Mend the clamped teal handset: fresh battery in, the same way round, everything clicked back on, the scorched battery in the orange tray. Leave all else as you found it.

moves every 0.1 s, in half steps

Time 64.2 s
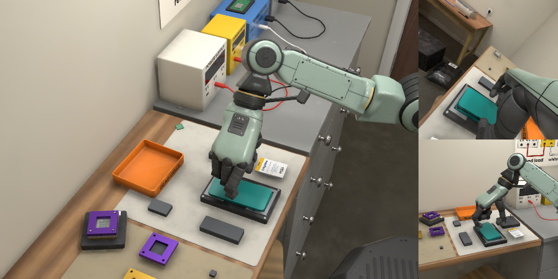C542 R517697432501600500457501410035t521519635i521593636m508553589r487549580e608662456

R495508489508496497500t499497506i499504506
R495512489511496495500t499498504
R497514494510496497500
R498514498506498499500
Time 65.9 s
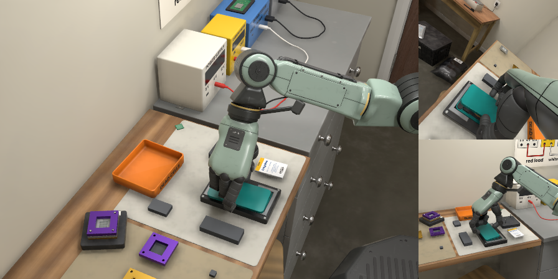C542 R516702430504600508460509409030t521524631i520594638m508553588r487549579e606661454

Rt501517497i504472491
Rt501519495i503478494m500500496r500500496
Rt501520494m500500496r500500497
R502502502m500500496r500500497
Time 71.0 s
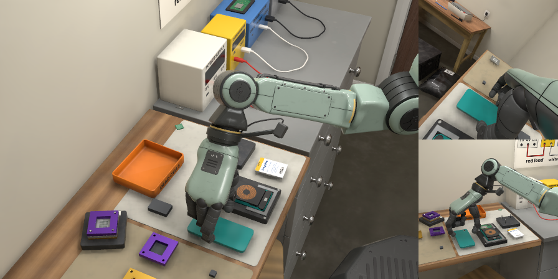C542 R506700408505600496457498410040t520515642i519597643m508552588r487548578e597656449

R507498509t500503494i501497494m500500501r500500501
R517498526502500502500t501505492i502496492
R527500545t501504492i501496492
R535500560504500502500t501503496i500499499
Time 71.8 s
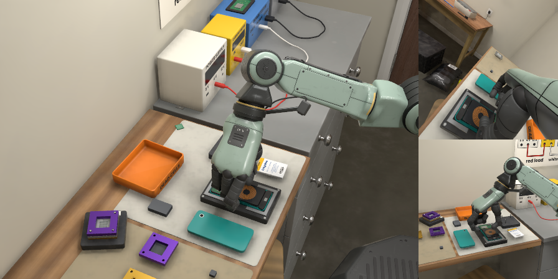C542 R518700428501600499457499410030t521522633i521590634m508552589r487548580e610662455

R515510524502500500500t500500498i500500498m500501500r499500500
Rt500500499i500500499m500500501r500499500
R500500502t500503499i500497499m500500498r500500498
Rt500499500i500501500m500500501r500500501
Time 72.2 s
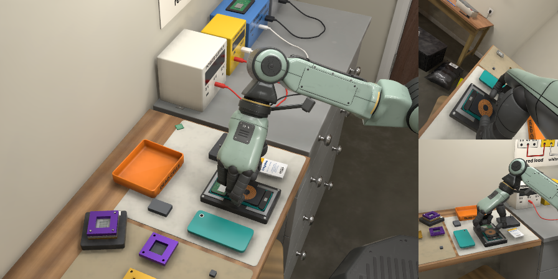C542 R520701431501600499457500410027t521524631i522588633m508553588r486548578e612663455

Rt500501499i500499499m500500499r500500499
Rt500503499i500498499m500500496r500500497
Rt501498499i500502499m500500501r500500501
hold
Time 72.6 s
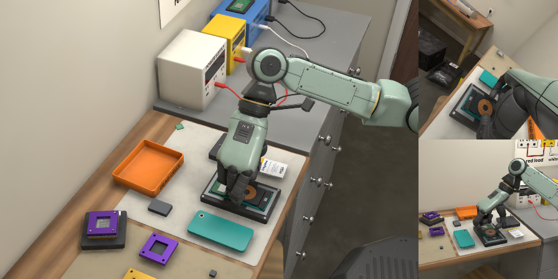C542 R520701431501600500457500410026t522525630i522588632m508552587r486548578e612663455

hold
hold
R500510500
R498518500
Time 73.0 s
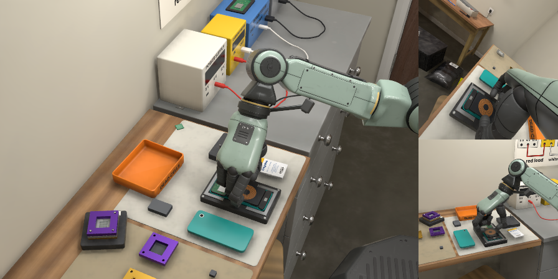C542 R520703431501600500457500410030t522523630i522590632m508553589r486548579e612663455

R498518500
R500512500
hold
R500502500
Rt500499500
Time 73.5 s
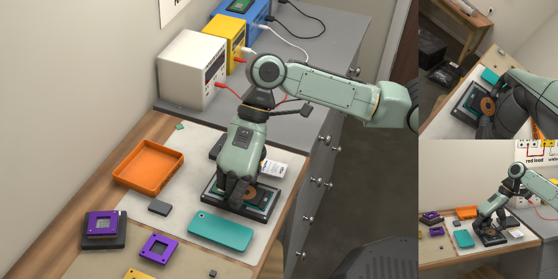C542 R520705431501600500457500410030t522523630i522590631m508553589r486548579e612663455

hold
Rt500501499
Rt500505499
hold
Rt500499501
R500500500t500505500i501492498m500500498r500500498
Rt501513497i503484495m500500496r500500496
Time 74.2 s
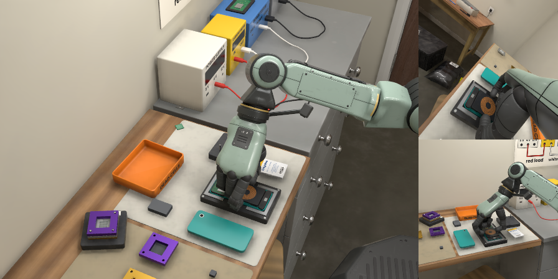C542 R520705431501600500457500410028t522525629i522590632m508553588r486548578e612663455

Rt501518495i503480493
Rm500500496r500500496
Rt501518495i503479491m500500496r500500497
Rt502518494m500500496r500500497
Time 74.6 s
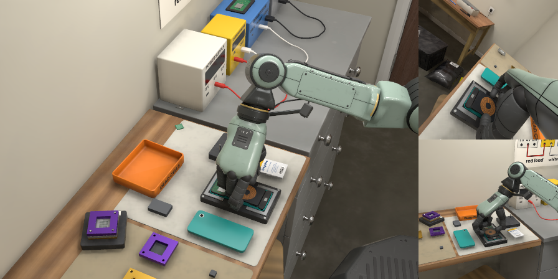C542 R520705431501600500457500410027t522526629i522590632m508553583r486549573e612663455

R500502502500500500500m500500496r500501497
Rm500500496r500501497
Rm500500497r500501497
Rm500501497r500501497
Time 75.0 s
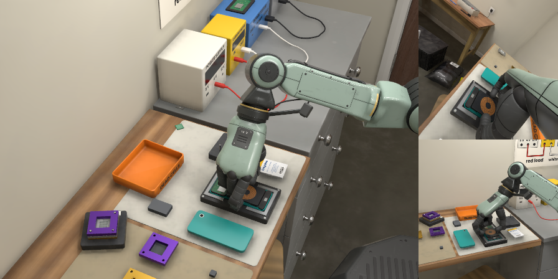C542 R520705431501600500457500410027t522526629i522590632m508553578r486550570e612663455

Rt502517495r500501498
Rm500501498r500502498
hold
hold
hold
hold
hold
hold
hold
hold
hold
hold
hold
hold
hold
Ri504479490
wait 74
Rt501517496
Rt502517496
hold
hold
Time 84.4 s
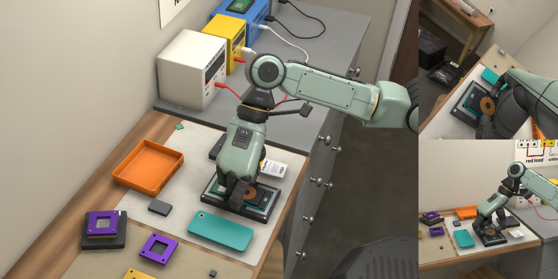C542 R519705431501600500457501410028t522526629i522590632m508554576r486552567e612663455

R502502500
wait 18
R502500500t501509498i502489495
Rt501500500i500499500
R502498500t500499500i500501501
Ri500500501
hold
hold
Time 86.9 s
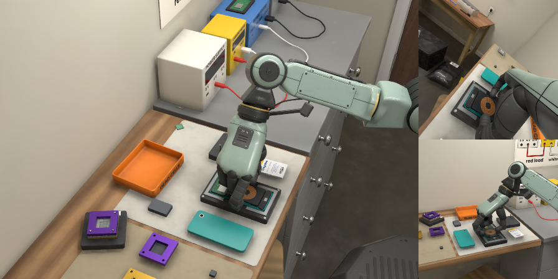C542 R520704431501600500457500410029t522525629i522591633m508554576r486552567e612663455

Rt500502500i500499498m500498514r500496513
Rt500505500i500496498
Rt500502500i500499500
Rt500504499i500497501m500501501r500501501
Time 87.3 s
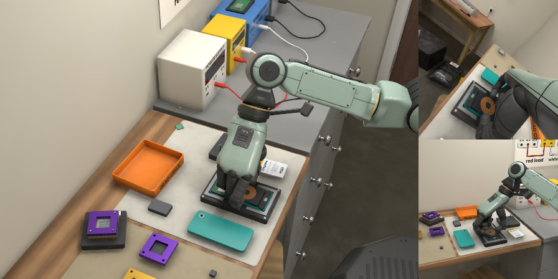C542 R520704431501600500457500410026t522526629i522589632m508552589r486548580e612663455

Rt500504498i500497499m500500497r500501497
Rt500505498
Ri500496499m500500497r500500497
Rt500508498i501494497m500500497
Rr500500498
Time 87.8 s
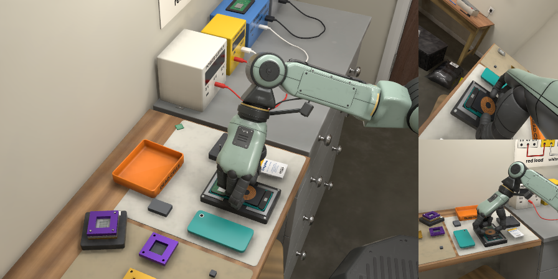C542 R520704431501600500457500410025t522527629i522588631m508552585r486549576e612663455

Rt500509498i501493497m500500498r500501498
Rr500501498
Rt501510498i501492498m500501498
Rt501511497r500500499
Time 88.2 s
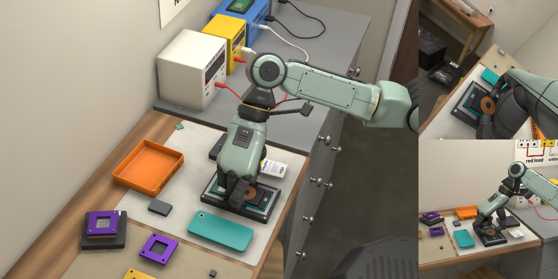C542 R520704431501600500457500410025t522527629i522588630m508553583r486550573e612663455

R498498500
R498496500t501512497i502490497m500500499r500500498
R498492498
R498488498t501513496i502489496m500500498r500501498
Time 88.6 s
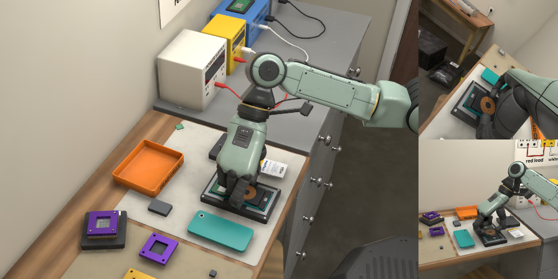C542 R520704431502600500457500410025t523527629i522588631m508553581r486550572e612663455

R500486498
R500486498t500514495i501488495m500500498r500501499
R500486500t501514495m500500498r500500499
R500490500
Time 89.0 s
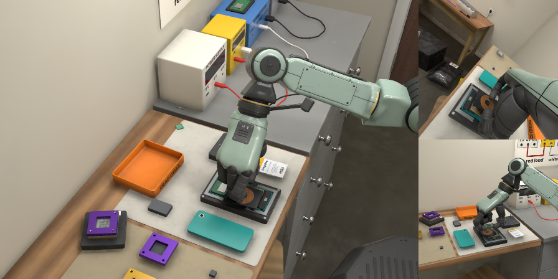C542 R520701431501600500457500410008t523539625i524577626m508553579r486551570e611663455

Rt500491503i499506504m500500507r500499507
Rt499489504r500499507
Rm500500507r500499507
Rt499495501i499503501m500500506r500499504
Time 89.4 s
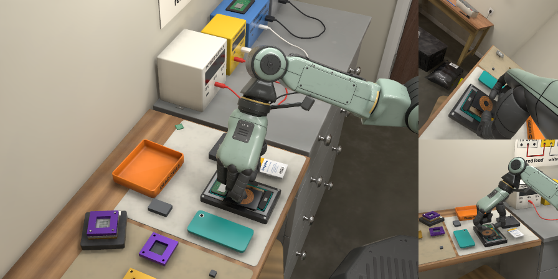C542 R520700431501600500457500410019t522530628i523583630m508553586r486549577e611663455

R496500496502498500500t500494500i499505500
R495500489504496498500t499493501i499507501
R493500487504494498500i499505500
R493502489504494498500
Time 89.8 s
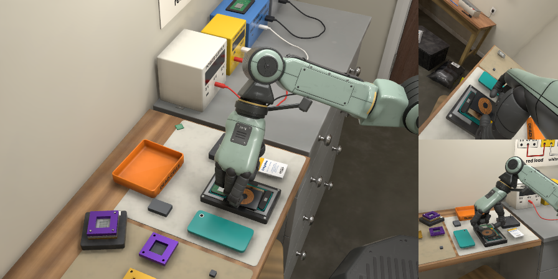C542 R519700429502600502459503409029t522523629i522590631m508553590r486549579e609662455

R495506491504494498500t500499500
R497510494504494498500
R498514498
R500512500
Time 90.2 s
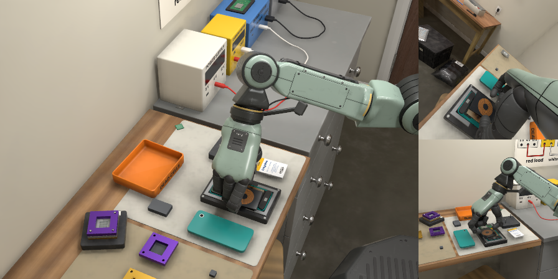C542 R518703428503600505463506407030t522523629i522590631m508553590r486549579e607661454

R500510500
R500510500
hold
hold
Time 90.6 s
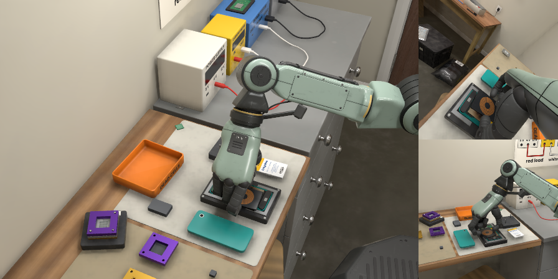C542 R518704428503600505463506407030t522523629i522590631m508553590r486549579e607661454

Rt500501500i500498500
Rt501505500i501495500
hold
Ri501495500
Rt500503499i500497499m500500499
Ri500496499m500500498r500500498
Rm500500497
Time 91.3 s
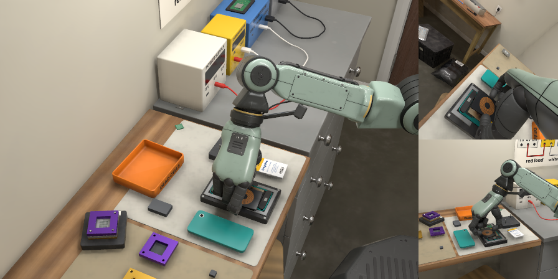C542 R518704428503600505463506407026t522525629i522587631m508553589r486549579e607661454

Rt501504499i501496498m500499497r500500497
Ri501495498m500500497r500500497
Rt500505499i501494498m500500497r500501497
Rt500506498m500500497
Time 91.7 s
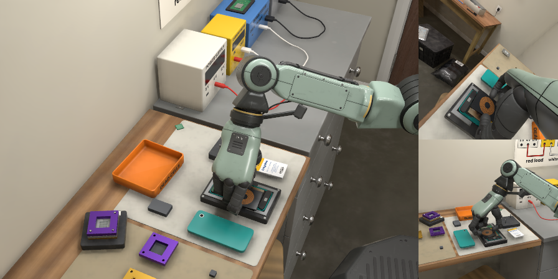C542 R518704428503600505463506407026t522525629i522587631m508553585r486549575e607661454

Ri501493498r500501498
R500500500t500507498m500500498
R500496500i501492497m500500498r500500498
R500494500
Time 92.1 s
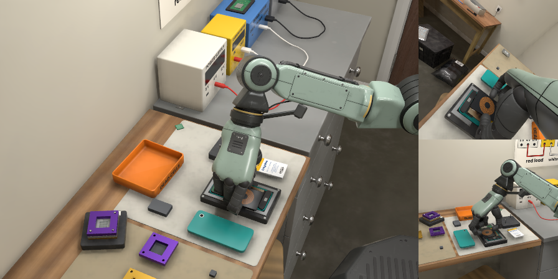C542 R518704428503600505463506407025t522525629i522587631m508553582r486550573e607661454

R500490500t500509498i501490497m500500498
R500488500t501510497i502489496r500500499
R500486502
R500484502t500512497i502488496m500501498r500501498
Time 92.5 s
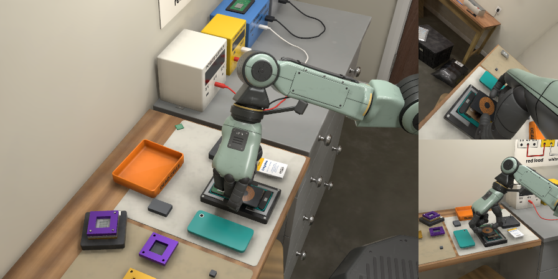C542 R518701428503600505463506407025t523525629i522587631m508553580r486550571e607661454

R500484500
hold
R500498500t500513496i502486495m500500498r500501498
Rt500514496
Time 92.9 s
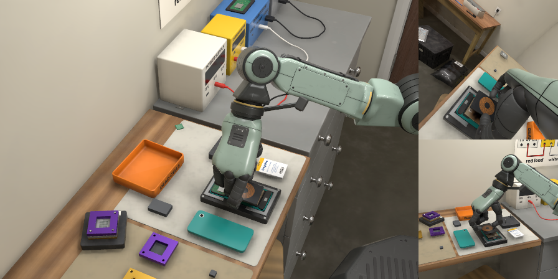C542 R518699428503600505463506407026t522525629i522587631m508554578r486551569e606661454

Rm500500498
R500498502r500500499
R492488513
R482480530
R470486553498502500500
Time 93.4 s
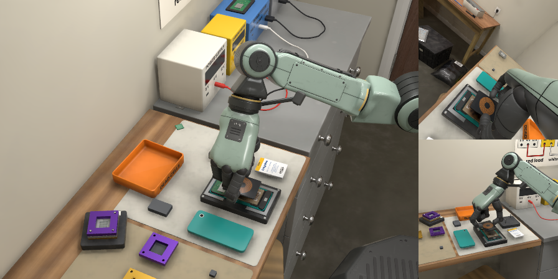C542 R516697431503600505463506407026t522525629i522587631m508554576r486551568e604660455

R457494574496502500500
R454498587496502500500
R453500591498502500500
R453500593498504500500
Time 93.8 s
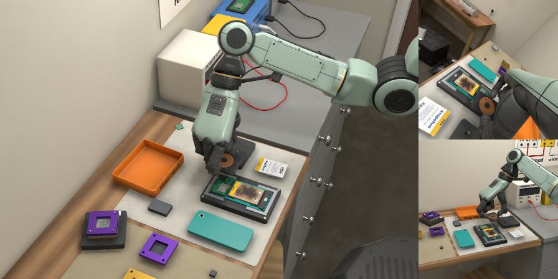C542 R506697449503600502462503408026t522525629i522587631m508554576r486551568e594655463

R451500591498504500500
R450500589498502500500
R452502587498502502500
R459512574
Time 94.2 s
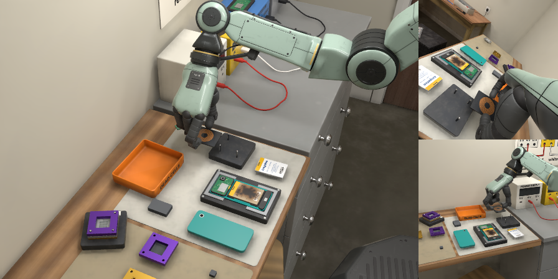C542 R496697469504600499460500408026t522525629i522587631m508554576r486551568e583645473

R470522555500502500500
R482532530500502500500
R493538511500502502500
R500536500
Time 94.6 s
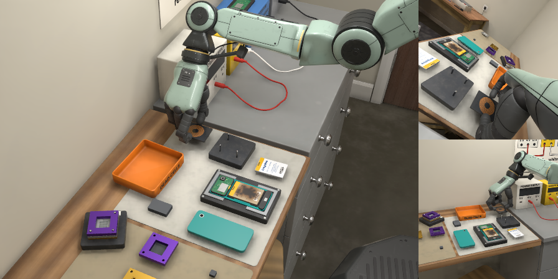C542 R491704477504600498459499409026t522525629i522587631m508554576r486551568e577639479

R502528498
R500522498
R500516498
hold
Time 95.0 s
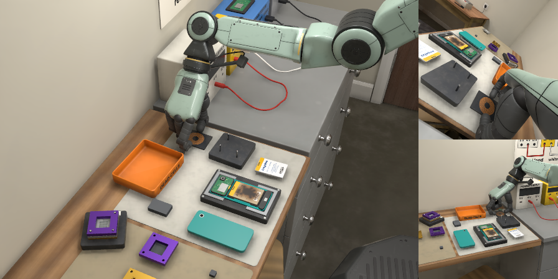C542 R491709477504600498458499409026t522525629i522587631m508554576r486551568e577639479

hold
hold
Rt500507498i501493498
R498498500t500499500i500499500
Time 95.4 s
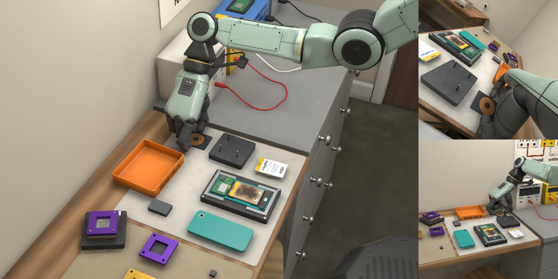C542 R491709477503600498458500409026t522525629i522587631m508554576r486551568e577639478

Ri500501500
Rt500499500
Rt500499500i500502500
R500498500t500498500i500502500m500499504r500499504
